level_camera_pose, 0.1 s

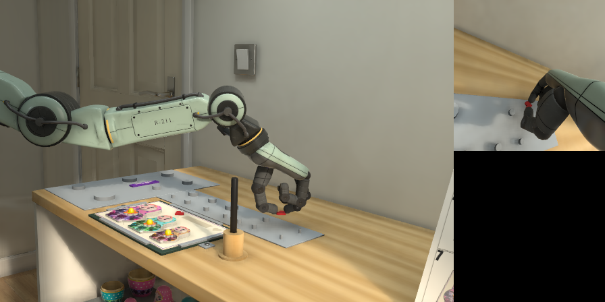R 123 315 1003, 1 100 0, 98 -1 20, 4, tips 22 38 128, 24 70 130, 8 52 82, -13 49 73. Camera 1140, 0 18 98, 100 -3 0
R531579501501600500598499520004t500500500i500500500m500500500r500500500

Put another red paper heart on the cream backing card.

R528579500501600499600499508001t500502499i500497499r500500501
